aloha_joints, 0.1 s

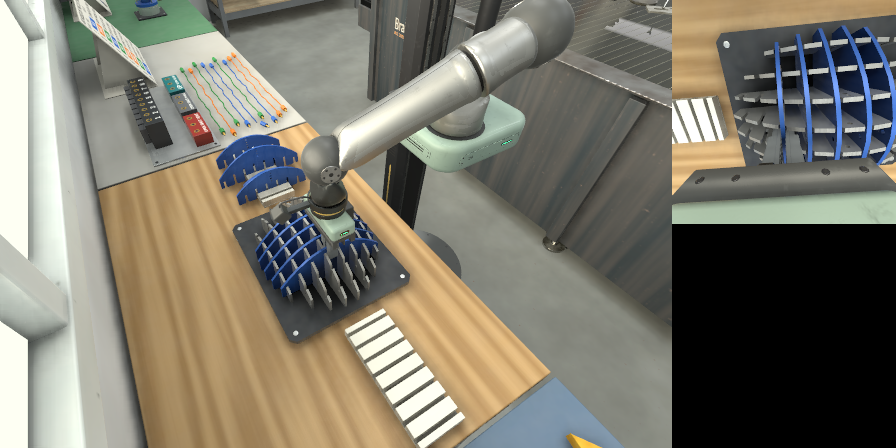R joints 29 56 -60 94 54 63 -15, 254 -517 98, 1 0 -100, -100 -1 -1, 5. Torso joints 563. Base. Camera 662 -721 674, -59 32 -74, 49 87 -2
[0.509, 0.974, -1.051, 1.637, 0.939, 1.108, -0.268, 0.04, 0.563, 0.000, 0.000, 0.000]

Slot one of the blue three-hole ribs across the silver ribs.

[0.512, 0.979, -1.042, 1.644, 0.945, 1.094, -0.274, 0.00, 0.564, 0.000, 0.000, 0.000]
